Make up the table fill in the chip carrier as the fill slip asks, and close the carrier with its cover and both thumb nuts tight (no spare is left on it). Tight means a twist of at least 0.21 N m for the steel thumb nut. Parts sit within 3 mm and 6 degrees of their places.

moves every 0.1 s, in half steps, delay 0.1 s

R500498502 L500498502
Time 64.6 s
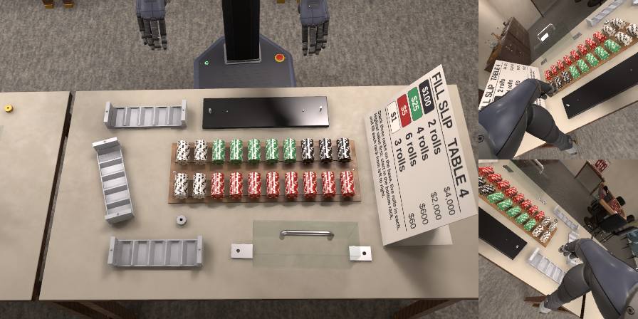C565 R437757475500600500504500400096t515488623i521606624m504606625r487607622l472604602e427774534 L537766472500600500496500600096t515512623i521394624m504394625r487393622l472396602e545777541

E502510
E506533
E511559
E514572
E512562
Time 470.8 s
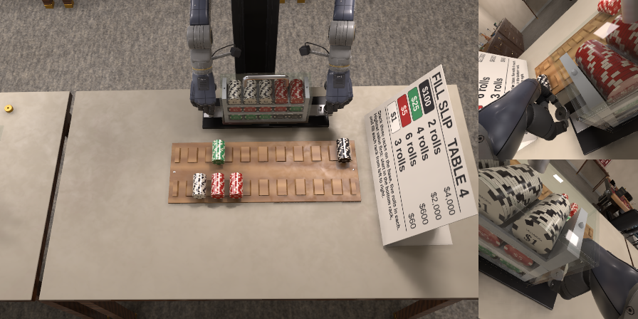C565 R466816444500600500500500400012t515528624i515564625m507545562r490543556l478541551e465755547 L557810438500600500502500600013t515473624i515434625m506455563r489457556l478459551e577757540

hold
hold
R492498500500504500500
R492498500500506500500
hold
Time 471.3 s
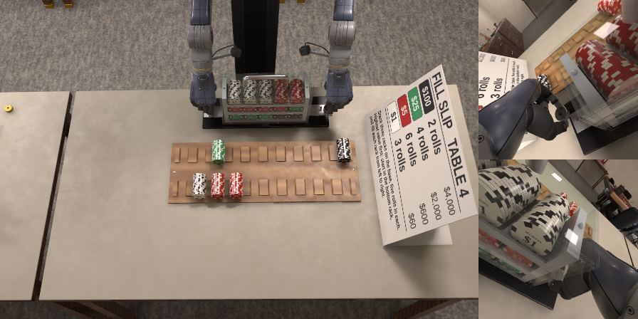C565 R466816444501600500498500400012t515528624i515564625m507545562r490543556l478541551e467755547 L557810438500600500502500600013t515473624i515434625m506455563r489457556l478459551e577757540

R490498500500504502500
R490498500500506502500
R492498500498508502500
R492498500498508500500
R490498500500508500500
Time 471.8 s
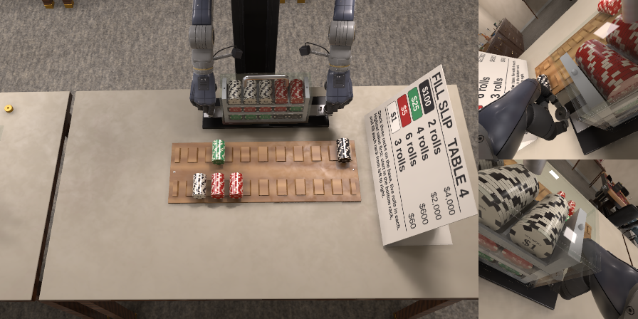C565 R466816444500600499494499400012t515528624i515564625m507545562r490543556l478541551e469754548 L557810438500600500502500600013t515473624i515434625m506455563r489457556l478459551e577757540

R490498498500510500500
R490498500500510502500
R490498500500508502500e508498500
R490498500500508500500
hold
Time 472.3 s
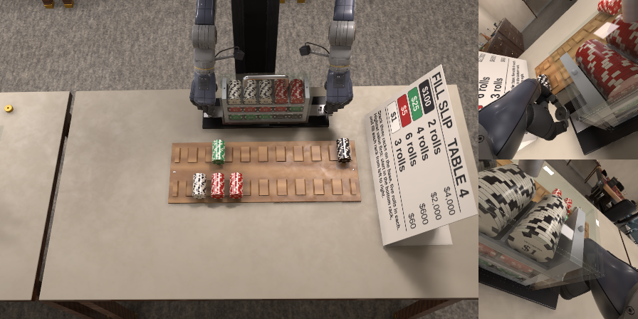C565 R466816444500600500489500401012t514528624i515564625m507545562r490543556l478541551e471754547 L557810438500600500502500600013t515473624i515434625m506455563r489457556l478459551e577757540

R490498500500504502500e500498500
R490498500500504502500e498500500
R492498500500506502500e502500500
hold
R492498500500506500500
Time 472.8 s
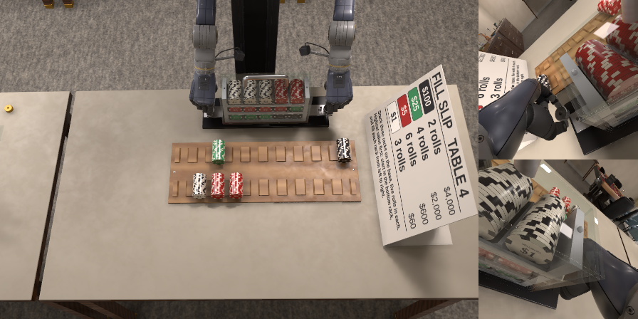C565 R466816444500600500486500401012t515527624i515565625m507545562r490543556l478541551e471754547 L557810438500600500502500600013t515473624i515434625m506455563r489457556l478459551e577757540

R494498500500508500500
R496498500500508500500
R496498500500508500500e504498500
R496498500500510500500e498500500
R496498500500508500500
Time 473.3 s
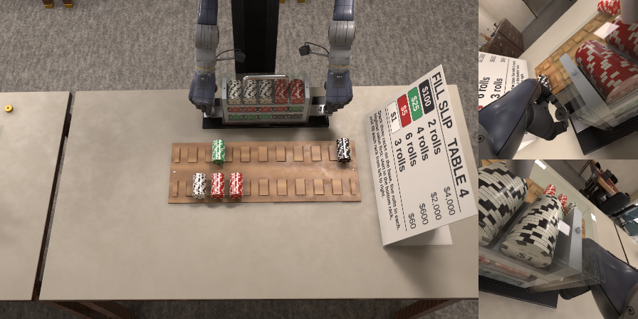C565 R465816444500600500480500402012t515527624i515564625m507545562r490543556l478541551e472753547 L557810438500600500502500600013t515473624i515434625m506455563r489457556l478459551e577757540

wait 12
Rt505522493i503482494
Rt501504499i501497499
Rt500499500i500501500
R496500500500502500500t500498500i499503500
Rt500497500i499503500
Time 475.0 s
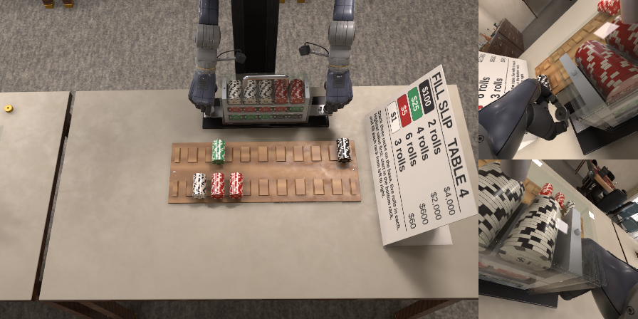C565 R465816444500600499478499403017t515524625i515566625m507545562r490543556l478541551e473753547 L557810438500600500502500600013t515473624i515434625m506455563r489457556l478459551e577757540

Rt500494499i500506500m500500502r500499501l500499501
R500500502m500499506r500500503l501498503
Rt500498500m500498507r500498506l501498505
Rm500499507r500499504l500499503
Rm499500506r500497504l500500502
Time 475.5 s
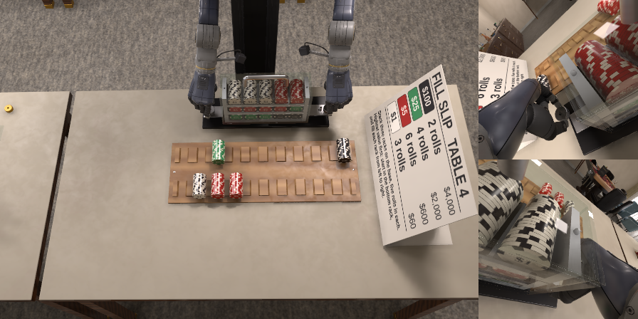C565 R465816444500600500477500403023t515519624i515572625m507543569r490541561l479539555e473753547 L557810438500600500502500600013t515473624i515434625m506455563r489457556l478459551e577757540

Rt500501500r500498503l500500502
Rt500501500r500499503
Rm500500502
Rr500500502l500500502
Rr500501502
hold
Rl501500501
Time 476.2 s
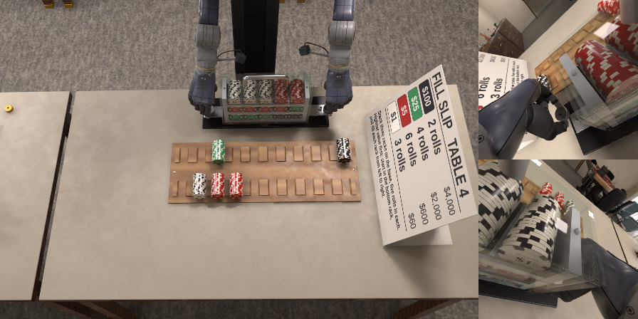C565 R465816444500600500477500403022t515521624i515573625m506543574r490540566l479539559e473753547 L557810438500600500502500600013t515473624i515434625m506455563r489457556l478459551e577757540

hold
R500502502
hold
R498500500
R498500500500494500500
R498500500500486500500
R498500500500478500500
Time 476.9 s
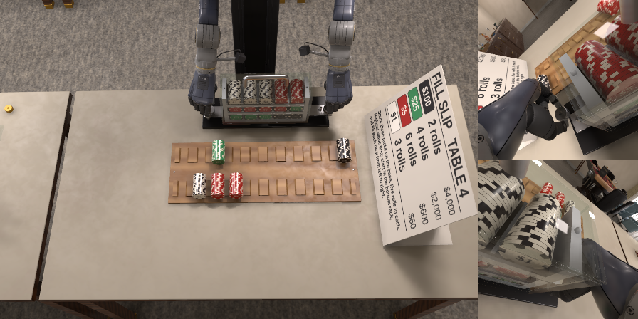C565 R465816445500600500481500402022t515521624i515573625m506543574r490541566l479539559e470754548 L557810438500600500502500600013t515473624i515434625m506455563r489457556l478459551e577757540

R498500500500470500500
R498500502500466500500
R500498500500466500500
R500500500500468500500
R500500500500468500500
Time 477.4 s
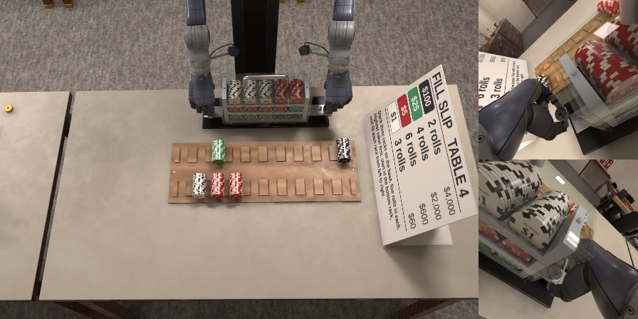C565 R465816445500600500509500400022t515521624i515573625m506543574r490541566l479539559e452758547 L557810438500600500502500600013t515473624i515434625m506455563r489457556l478459551e577757540

R500500502500474500500
R500500500500484500500
R500500500500492500500
hold
hold
